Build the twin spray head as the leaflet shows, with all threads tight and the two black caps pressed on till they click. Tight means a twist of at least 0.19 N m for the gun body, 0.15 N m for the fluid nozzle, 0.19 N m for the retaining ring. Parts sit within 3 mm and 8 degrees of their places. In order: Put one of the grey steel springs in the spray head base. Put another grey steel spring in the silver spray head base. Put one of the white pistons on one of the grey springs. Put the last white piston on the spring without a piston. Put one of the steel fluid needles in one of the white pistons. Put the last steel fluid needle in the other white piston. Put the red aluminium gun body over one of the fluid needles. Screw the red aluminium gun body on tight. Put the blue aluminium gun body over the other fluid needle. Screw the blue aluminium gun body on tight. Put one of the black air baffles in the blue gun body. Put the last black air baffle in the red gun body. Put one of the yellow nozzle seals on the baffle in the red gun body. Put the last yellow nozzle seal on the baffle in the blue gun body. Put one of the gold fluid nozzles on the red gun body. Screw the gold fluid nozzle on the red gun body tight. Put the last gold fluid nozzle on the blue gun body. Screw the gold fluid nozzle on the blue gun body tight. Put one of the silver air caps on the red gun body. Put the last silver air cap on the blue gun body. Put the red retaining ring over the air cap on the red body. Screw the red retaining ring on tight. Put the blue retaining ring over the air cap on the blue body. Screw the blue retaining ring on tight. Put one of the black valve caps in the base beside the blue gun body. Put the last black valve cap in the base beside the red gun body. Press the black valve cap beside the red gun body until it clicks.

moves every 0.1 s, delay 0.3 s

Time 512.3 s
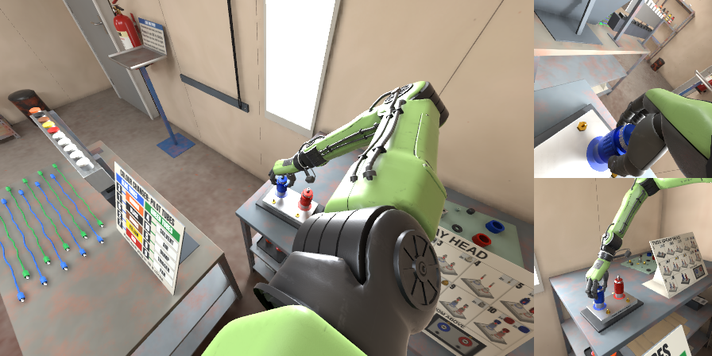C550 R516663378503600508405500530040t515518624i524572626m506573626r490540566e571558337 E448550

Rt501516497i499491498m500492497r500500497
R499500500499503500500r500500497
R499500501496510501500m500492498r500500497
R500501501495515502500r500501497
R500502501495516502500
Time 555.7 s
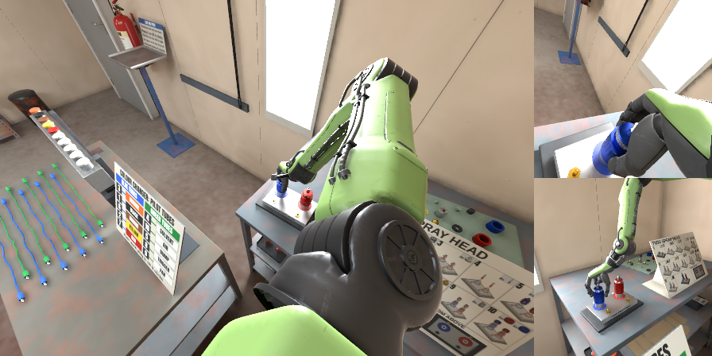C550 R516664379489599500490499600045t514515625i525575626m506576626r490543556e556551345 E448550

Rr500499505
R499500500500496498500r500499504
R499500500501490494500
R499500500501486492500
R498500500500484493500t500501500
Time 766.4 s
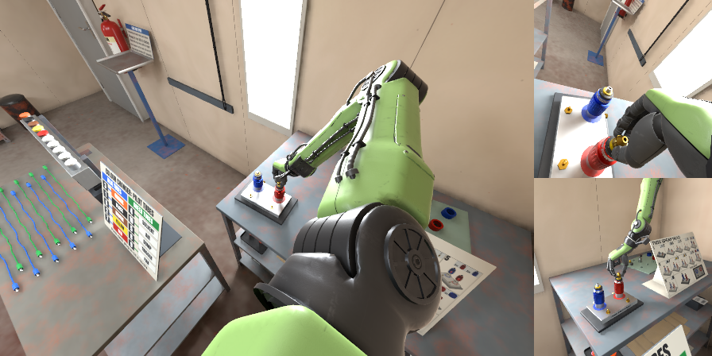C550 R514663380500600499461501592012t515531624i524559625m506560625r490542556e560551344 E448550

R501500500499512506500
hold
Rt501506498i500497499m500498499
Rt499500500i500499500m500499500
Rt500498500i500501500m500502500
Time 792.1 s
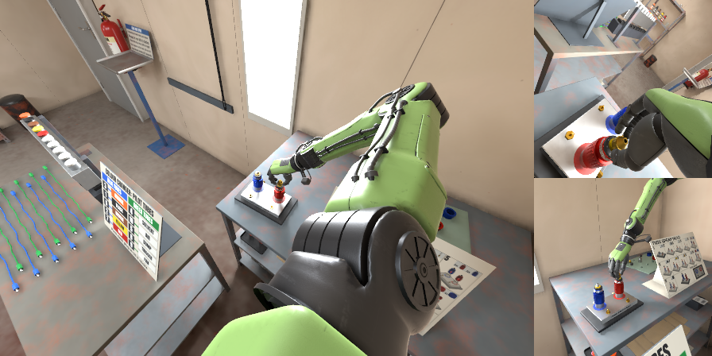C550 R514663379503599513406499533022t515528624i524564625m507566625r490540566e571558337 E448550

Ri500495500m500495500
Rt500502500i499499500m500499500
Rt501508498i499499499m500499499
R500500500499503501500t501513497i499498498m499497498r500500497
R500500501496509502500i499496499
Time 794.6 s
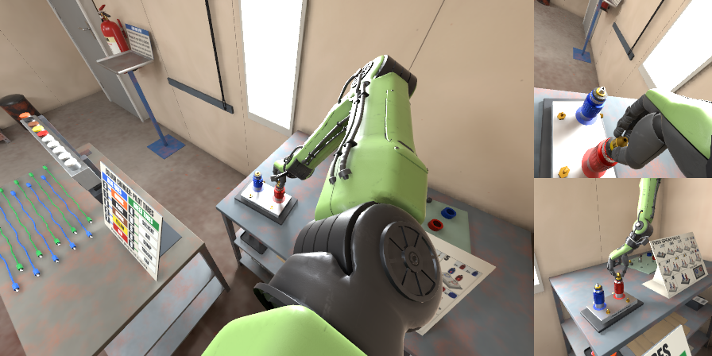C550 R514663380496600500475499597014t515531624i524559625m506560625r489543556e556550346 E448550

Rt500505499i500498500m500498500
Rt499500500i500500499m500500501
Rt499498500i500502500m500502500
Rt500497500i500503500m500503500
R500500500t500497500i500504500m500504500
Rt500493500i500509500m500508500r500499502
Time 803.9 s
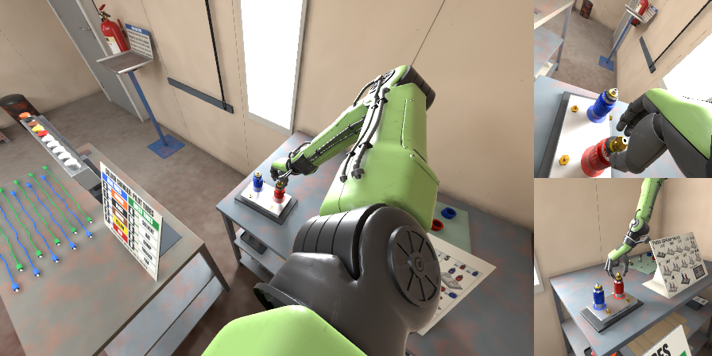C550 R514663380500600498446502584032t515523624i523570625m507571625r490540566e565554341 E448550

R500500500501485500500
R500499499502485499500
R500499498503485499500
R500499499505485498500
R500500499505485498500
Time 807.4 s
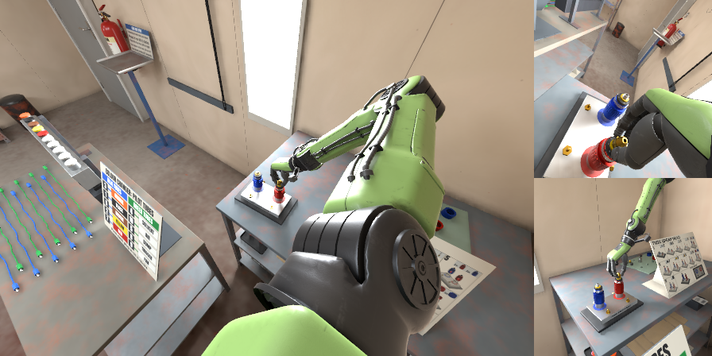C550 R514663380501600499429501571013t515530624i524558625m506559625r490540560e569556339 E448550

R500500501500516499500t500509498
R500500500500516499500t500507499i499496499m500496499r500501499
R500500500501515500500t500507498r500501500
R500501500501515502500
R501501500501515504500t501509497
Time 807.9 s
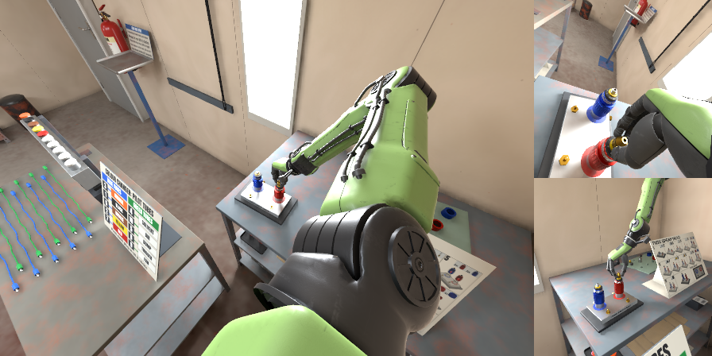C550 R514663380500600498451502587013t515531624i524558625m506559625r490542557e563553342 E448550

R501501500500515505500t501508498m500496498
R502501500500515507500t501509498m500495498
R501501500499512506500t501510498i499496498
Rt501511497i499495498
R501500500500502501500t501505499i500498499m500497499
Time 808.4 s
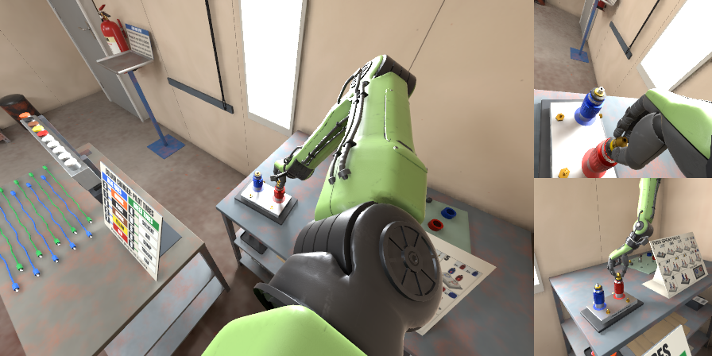C550 R514663380495600500477499597013t514530624i523558625m506559625r490543557e555550346 E448550

R500500500t500499500i500500501m500499500
Rt500498500i500501500m500502500
Rt500497500i500503500m500503500
Rt500496500i500504500m500504500
Rt500493500i500511500m500509500r500499502
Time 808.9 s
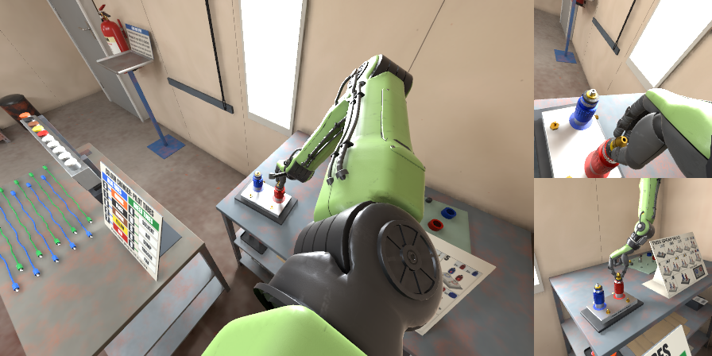C550 R514663380489599500488498599014t515529624i524558626m506559625r490543557e554550346 E448550

Rt500496500m500508500r500499505
Rr500498506
Rr500498506
Rt501501500r500499504
R500500500500497498500r500500503
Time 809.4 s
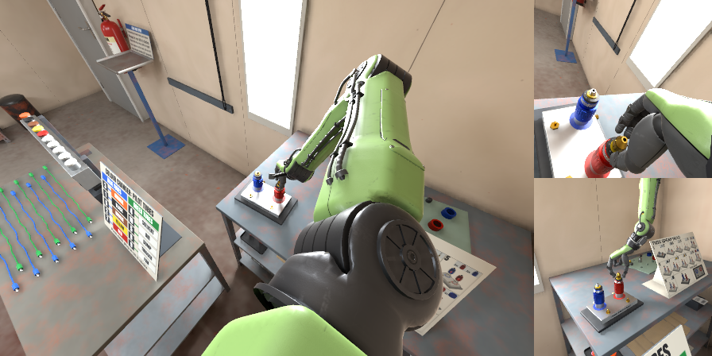C550 R514663380489599500488499599030t514523625i524568625m506568625r490542559e554550346 E448550

R499500500501491495500
R499500500500486493500r500500501
R498500499500484494500
R499499499499484495500
R500499500499485497500
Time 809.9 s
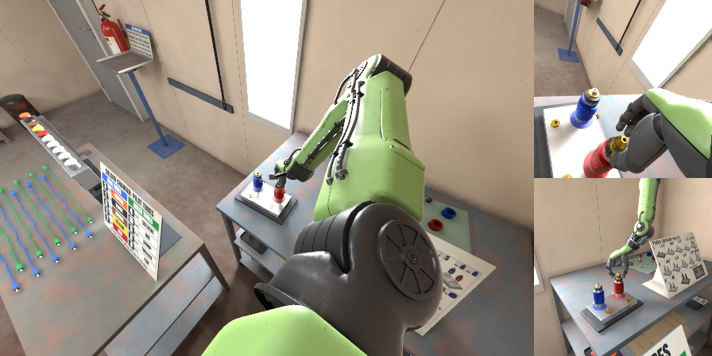C550 R514663380493600500483499599032t515523624i524570625m506570625r490540566e554550346 E448550

R501499500499485499500
R500500499499485501500
R500499499500484501500
R500500499501484500500
R499500499501485500500
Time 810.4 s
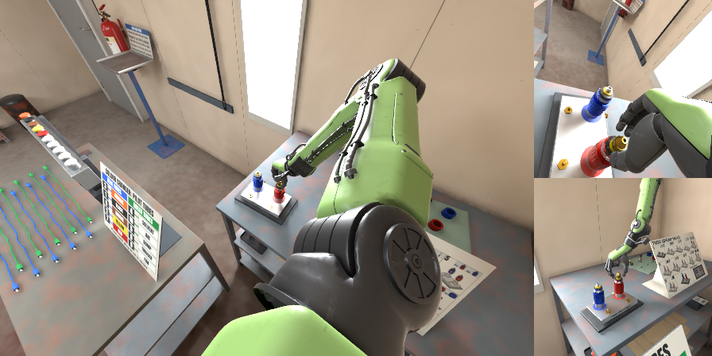C550 R514663380500600498456502590032t515523624i524570625m506570625r490540566e561552343 E448550

R499500500501485500500
R499500500501485500500
R500500500501484500500
R500500499501485499500
R499499499503485499500
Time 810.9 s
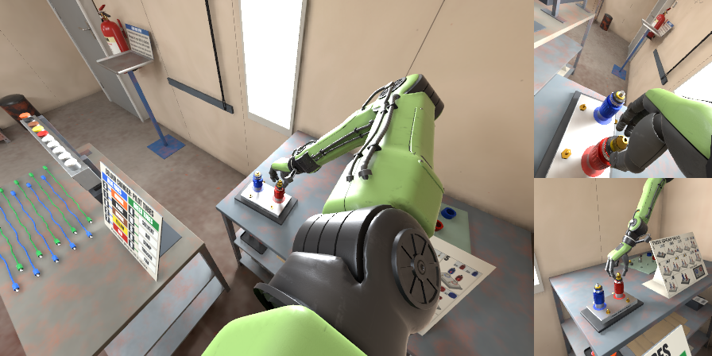C550 R514663380501600499433501574032t515523624i524570625m506570625r490540566e569556339 E448550

R499499499505485498500
R499499499505485498500
R500499498506485498500
R500500498506484498500
R500500498505488498500
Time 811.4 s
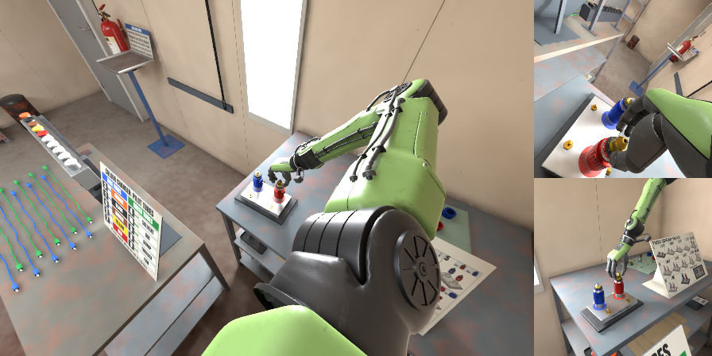C550 R514663379502600504415500553032t515523624i524570625m506570625r490540566e570557338 E448550

R500500500502494499500
hold
hold
hold
Rt500505500i500495500m500495500
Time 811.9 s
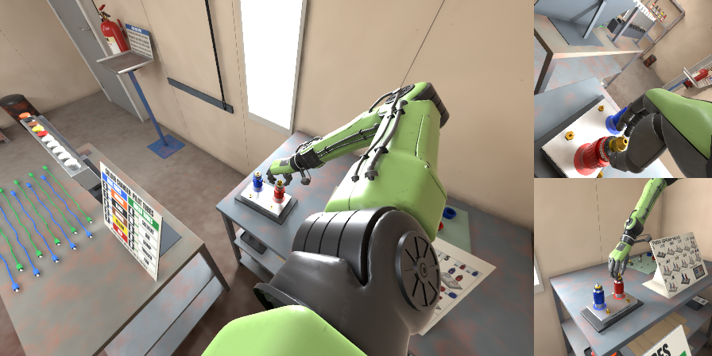C550 R514663379503599513406499533032t515523624i524570625m506570625r490540566e571558337 E448550

hold
Rt500505500i500495500m500495500
Rt500505500i500495500m500495500
Ri500495500m500495500
Rt500499500i500494500m500495500
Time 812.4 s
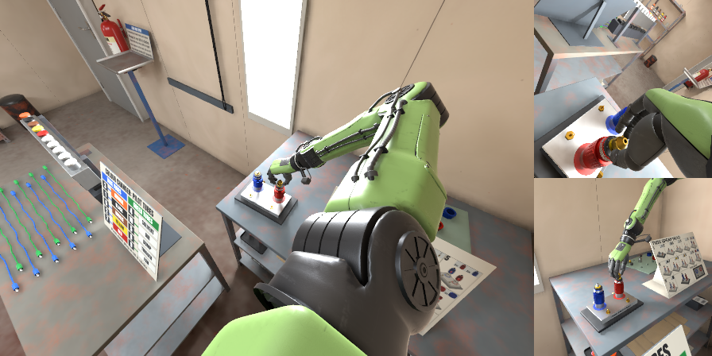C550 R514662379503599513406499533024t515527624i524567625m506567626r490540566e571558337 E448550

Ri500494500m500494500
Ri500494500m500499500
Rt500505499i499498499m500498499
Rt500511498i499498499m500497498r500500498
R501500500499503500500r500500497
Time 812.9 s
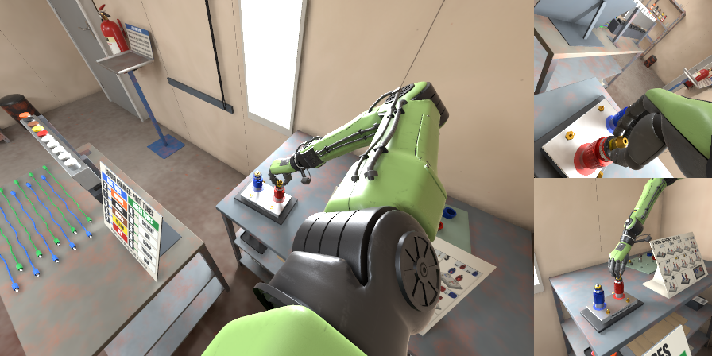C550 R514662379503599513406499533016t515528625i524559626m506560626r490540566e571558337 E448550

R500500501497509501500i499496499m500496498r500500497
R500500501495514502500t500508498m500495498r500500497
R500500501494516503500i499496498r500500497
R500500501494516502500t501508498r500500497
R501500502495515502500
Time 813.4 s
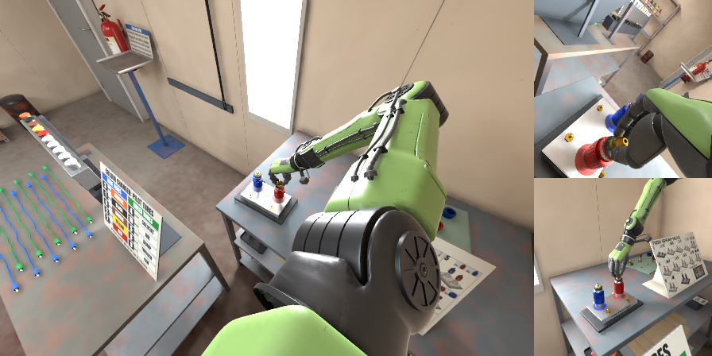C550 R514663379503600509409499541014t515530625i524558626m507560626r490540563e571558338 E448550

R500501501496515502500r500501498
R500501501497515501500
R500501501499515500500
R500500500500515500500r500501499
R501500500500516500500t502509497r500501498
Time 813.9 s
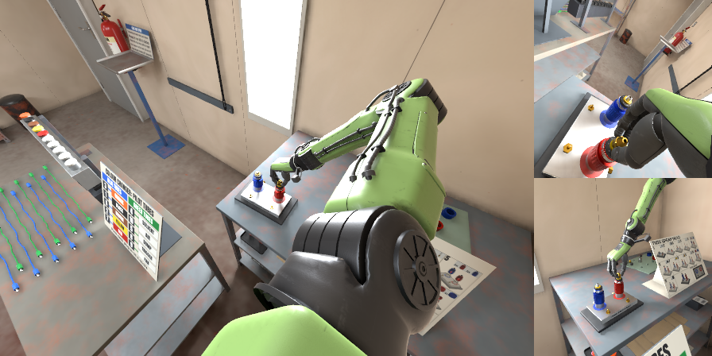C550 R514663380500600500423501564014t515530625i523558625m507560625r490541559e570557338 E448550

R501500500499516500500t502511497m499495498
R500500501499515500500t501508498
R500500501499515500500
R500500501500516500500
R500500500501516500500m500496499
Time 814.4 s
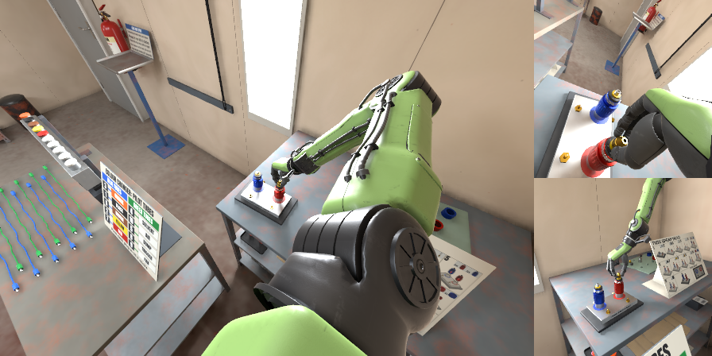C550 R514663380500600498444501583013t516531624i524559625m506560625r490542557e567555340 E448550

R500501500501515501500
R501501500501515503500
R501501500500515505500
R501501500500515507500t500510497m500495498
R501501500499512506500t501511497i500496499
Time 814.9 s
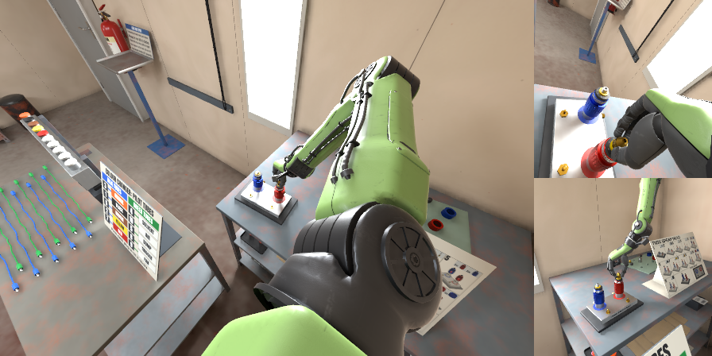C550 R514663380498600499469500595014t515530624i523558625m506559625r490542557e557550345 E448550

R501501500r500501499
R500500500500502501500t501506499i500498499m500497499
R500500500t500499500i499500500m500500501r500499500
Rt500498500i499502500m500501500r500499501
Rt500497500i499503500m500503500
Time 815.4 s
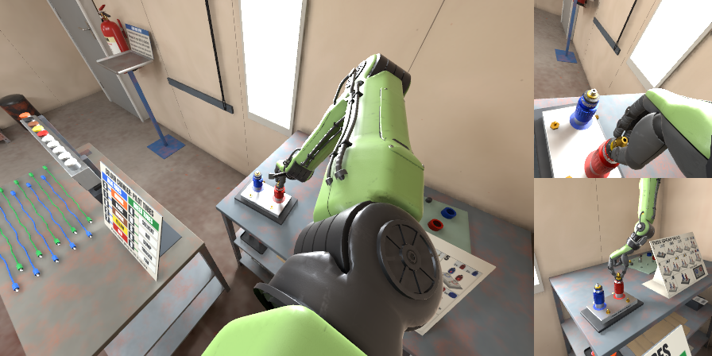C550 R514663380490599500488498599013t515530624i524558625m506560625r490543556e553550347 E448550

Rt500497500i500504500m500504500
Rt500493500i500510500m500509500r500499502
Rt500496500r500499505
Rr500498506
Rr500499506
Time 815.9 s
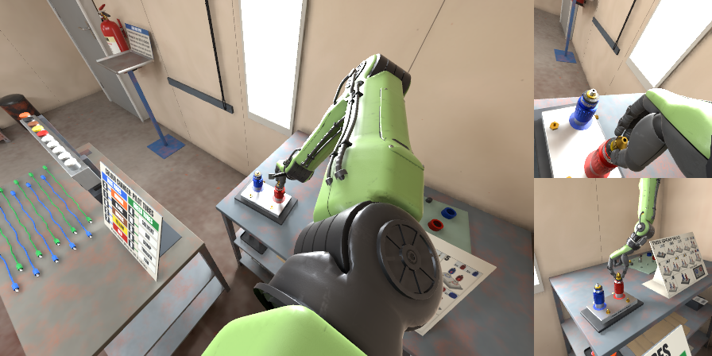C550 R514663380490599500488498599022t515526624i523562625m506564626r490542557e553550346 E448550

hold
R500500500500496498500r500500503
R499500500500491495500
R499499500500486493500
R499499499500485494500i501501500
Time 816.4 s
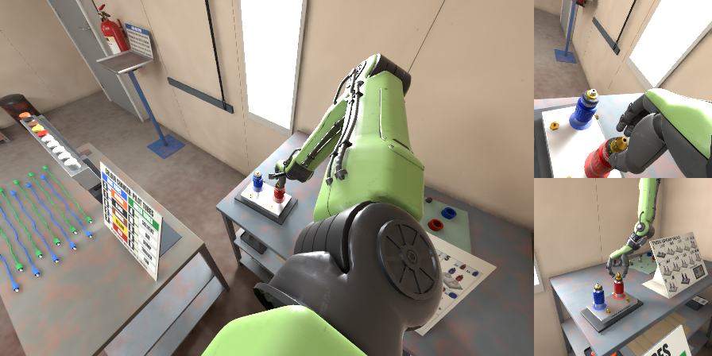C550 R514663380490599500488498599032t514523624i523570625m506570626r490540565e553550346 E448550

R500499499499485495500
R500499500499485497500
R500499500499484499500
R500500499499484501500
R500500500500485501500
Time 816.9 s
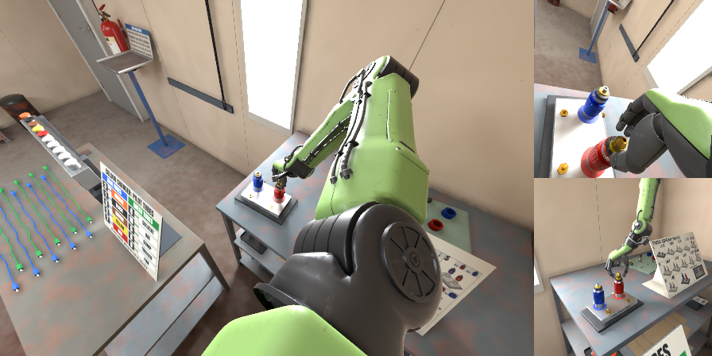C550 R514663380500600499464501593032t514523624i524570625m506570626r490540566e556550345 E448550

R500500500501485500500
R499500499501485500500
R499500499501484500500
R500500499500484500500
R500499500501485500500
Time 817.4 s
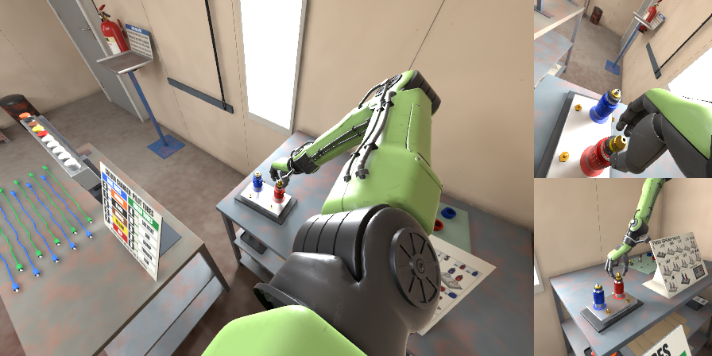C550 R514663380501600499439501580032t514523624i524570625m506570626r490540566e566555340 E448550

R500499499502485500500
R499499498503485499500
R499499499504485498500
R499499499505485498500
R499499499506485498500
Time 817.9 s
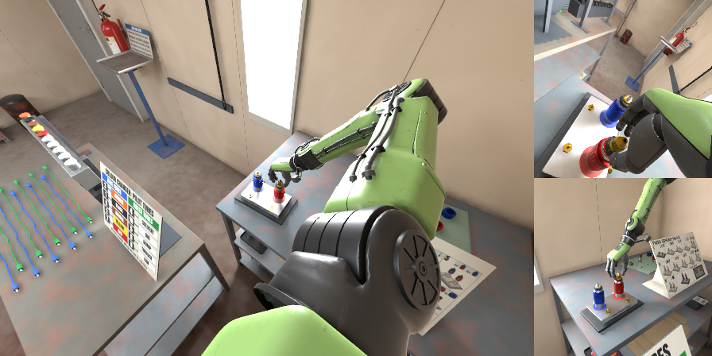C550 R514663379501600501420500560032t514523624i524571625m506570626r490540566e570557338 E448550

R500500498506485498500
R500500498505488498500
hold
hold
R500500500500500500500
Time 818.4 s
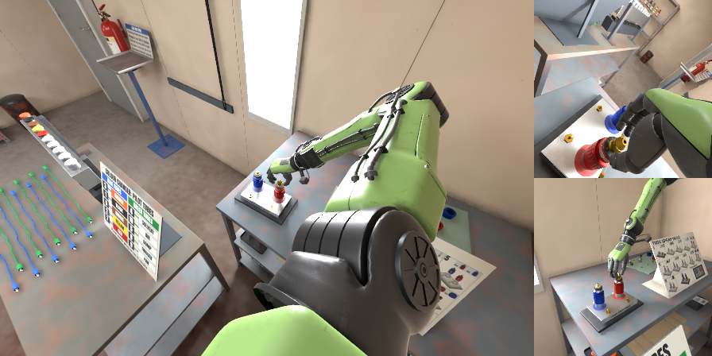C550 R514663379503599511407499536032t514523624i524571625m506570626r490540566e571558337 E448550

hold
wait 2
Rt501505500i500497500m500495500
Ri500496500m500494500
Rt500505500i500496500m500494500
Rt500505500i500496500m500494500
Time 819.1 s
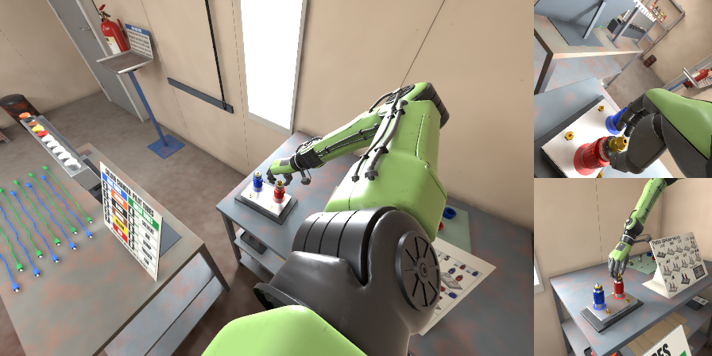C550 R514663379503599513406499533032t515523624i524570625m506570626r490540566e571558337 E448550

Rt500504500i500496500m500494500
Rt500502500i500496500m500494500
Rt500499499i500496500m500499499
Rt500499500i500496500
Ri500496500
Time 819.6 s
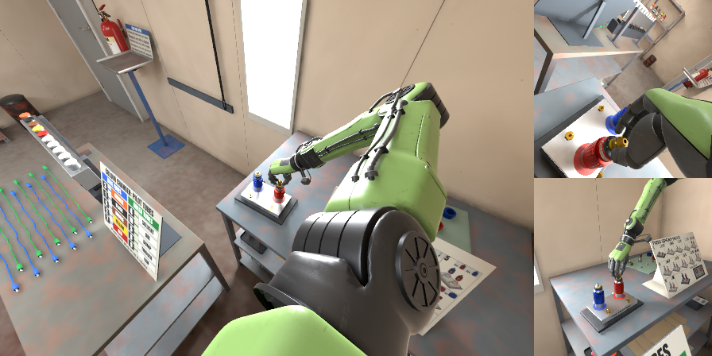C550 R514663379503599513406499533018t515529625i524564625m506561626r490540566e571558337 E448550

Ri499495500
Ri499495500
R500500500498506501500t500503500i499500500
R500500501495512502500t500507498i499498499m500498499r500500499
R500500501494515502500t501511497i499496498m500496498r500500497
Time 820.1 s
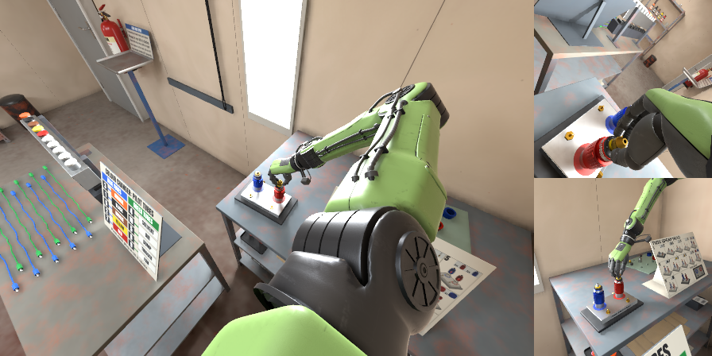C550 R514663379503599513406499533016t515528625i524558626m507561625r490540566e571558337 E448550

R500500502494515502500t502511497m499495498
R500500502495515502500t501507499i500497499m499497499r500500497
R500500501495516502500r500500497
R500500501497516501500r500500497
R500501501498515500500r500500497
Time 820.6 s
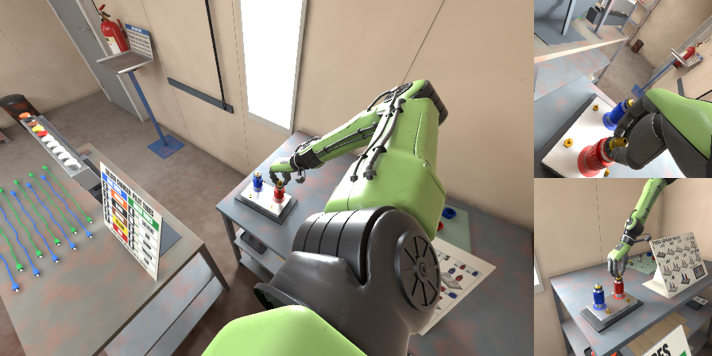C550 R514663379502600504415500553013t515530624i524558625m506560625r490540563e570558338 E448550

R500501500499515500500
R500500500500515500500t502508498i499496499r500501498
R500500501500516500500t502507498
R501500501499516501500t502508497m500497499r500501498
R500500501499515500500t502507498r500501499
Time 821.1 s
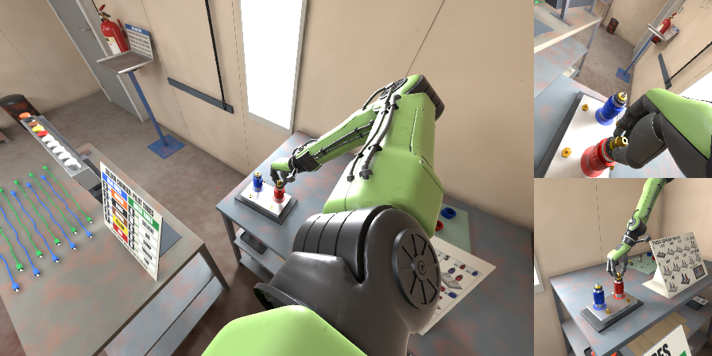C550 R514663380501600499433501574013t514530625i524558625m506560625r490540559e568556339 E448550

R500500501500515499500m500498499r500501499
R500500500501516499500
R500501500501516501500
R500501500501515503500
R500501500501515504500
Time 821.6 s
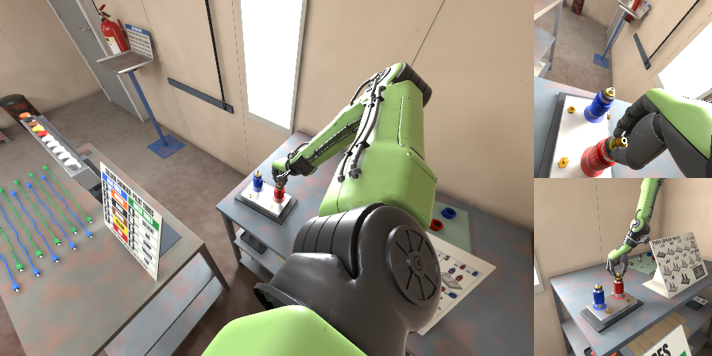C550 R514663380500600498456502590013t515530624i524558625m506559624r490542557e562552343 E448550

R501501500500515506500
R501501500499514507500
R501501500499509505500
Rt501506499i499497499
Rt500502500i500499500m500499500
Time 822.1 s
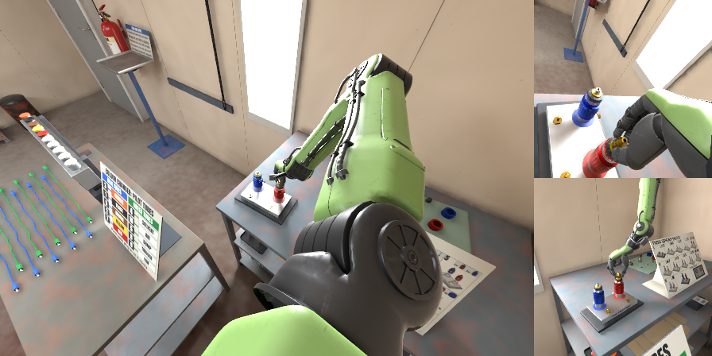C550 R514663380492600500483499598013t514530624i524557625m506559624r490542557e554550346 E448550

Rt500499500i500501500m500501500
Rt500498500i500502500m500502500
Rt500497500i500504500m500504500
Rt500496500i500505500m500505500
Rt501494500i500511500m500508501r500499504
Rt501497500i500509500r500499505
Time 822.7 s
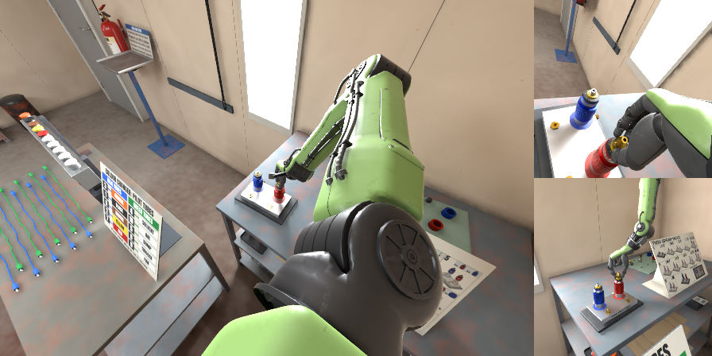C550 R514663380489599500488499599017t514528624i524559626m506561624r490542557e553550346 E448550

Rr500499506
Rm501502500r500499505
R500499500500499499500r500499504
R499499500501494497500
R498499499501489494500
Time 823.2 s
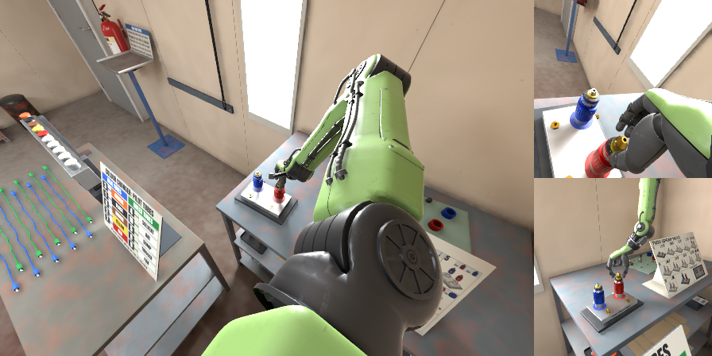C550 R514663380490599500488499599031t515523624i524570626m506569625r490541563e553550346 E448550

R498500499500485493500
R499500500499484494500
R500499500499485496500
R500499500499485498500
R501499499499485500500
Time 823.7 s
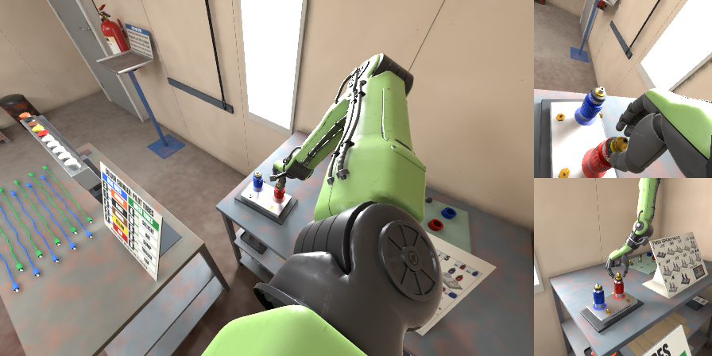C550 R514663380498600499471500596032t515523624i524570626m507570625r490540566e554550346 E448550

R501499499500484501500
R500500499501484501500
R499500499501485500500
R499500500500485500500
R500500501500485500500
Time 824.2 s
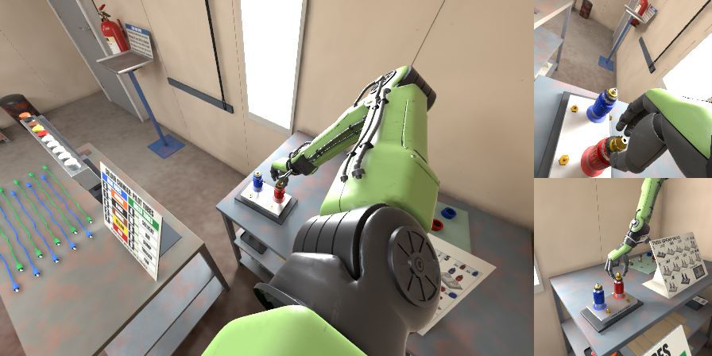C550 R514663380500600498446501584032t515523624i524570626m507570625r490540566e564553342 E448550

R500500500501484500500
R500499499501485500500
R500499499502485499500
R500499499504485498500
R500500499505485498500
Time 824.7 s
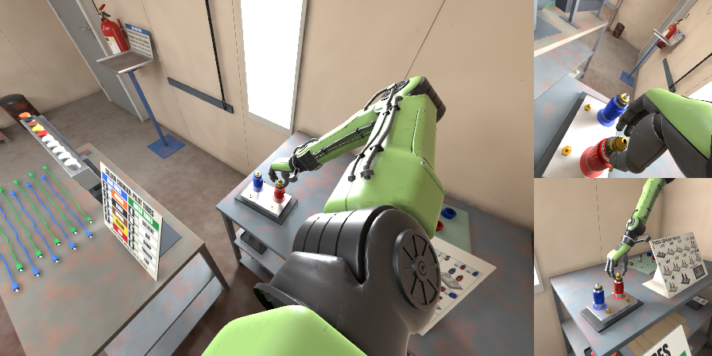C550 R514663380501600499427501568032t515523624i524570626m507570625r490540566e569556339 E448550

R500500498506485498500
R500499498506484498500
R500499499506485498500
hold
R500500499501497499500
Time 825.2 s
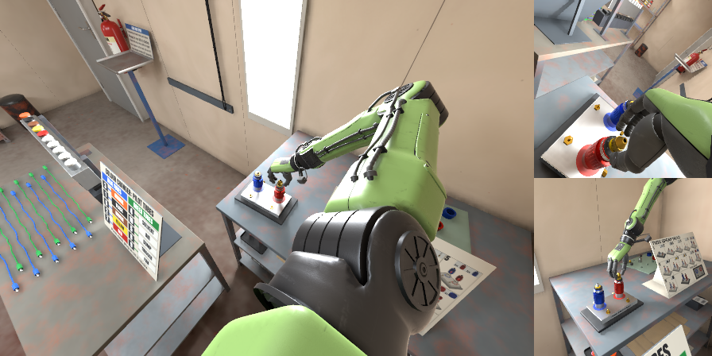C550 R514663379503600508410499543032t515523624i524570626m507570625r490540566e571558338 E448550

hold
R500500500500500500500
Rt500505500i500495500m500496500
Ri500494500m500495500
Rt500505500i500494500
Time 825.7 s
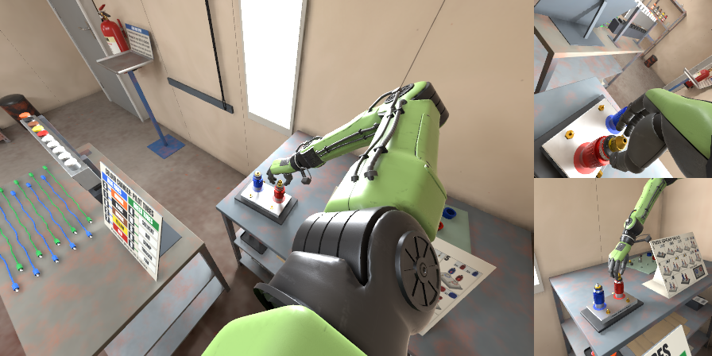C550 R514663379504599513405499533032t515523624i524570626m507570625r490540566e571558337 E448550

Rt500505500i500494500m500495500
Rt500504500i500494500m500495500
Rt500502500i500494500m500495500
Rt500499500m500495500
Ri499499499m500495500
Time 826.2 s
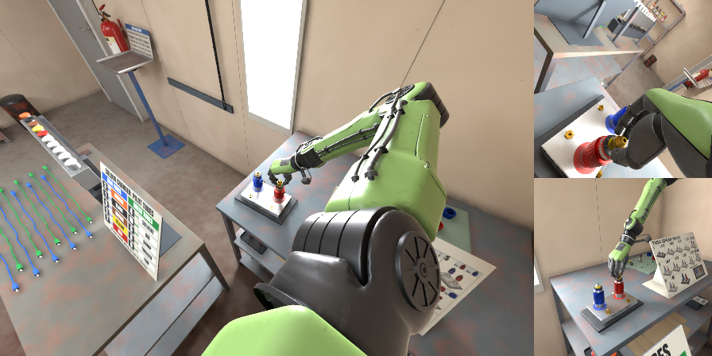C550 R514663379503599513406499533018t515529625i524562626m507564625r490540566e571558337 E448550

Rt500506499i499496499m500499500
Rt501511497i499495498m499499498r500501498
Rr500500497
Rt501509498m500498499r500500497
R499500500500501500500m500497499r500500497
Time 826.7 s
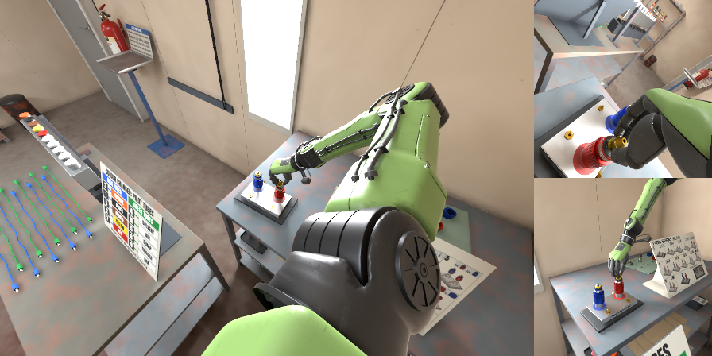C550 R514663379503599513406499533015t515529625i524559626m507560626r490540566e571558337 E448550

R499499500498506501500i499494499r500500497
R499499501495512502500
R499500501494515502500r500500497
R499501501494515502500
R500500501495515502500
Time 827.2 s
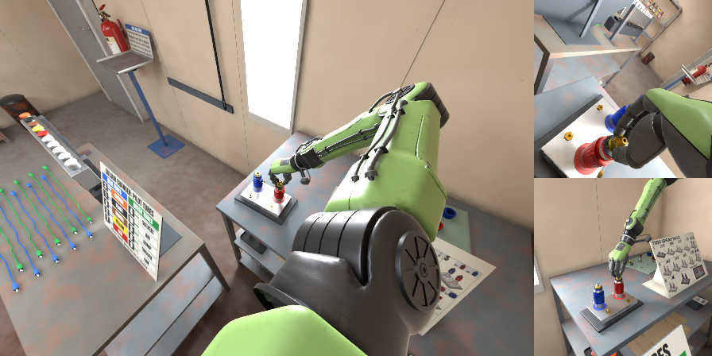C550 R514663379503599511408499538014t514531625i524559626m506560625r490540561e571558337 E448550

R500500501495516502500t503509497r500501499
R500501501496516501500t503510497
R499501501498515501500r500501499
R499501500500515500500r500501499
R499500499500515500500i499495498
